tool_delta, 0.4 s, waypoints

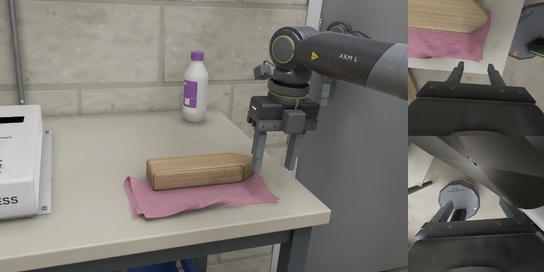R 418 352 1281, 0 100 0, 45 0 90, 110. L 143 311 674, -5 100 3, 95 4 31, 56. Camera 1207, 2 37 93, 100 -6 0

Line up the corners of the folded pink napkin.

R500500500500500500500 L517479497507505468543
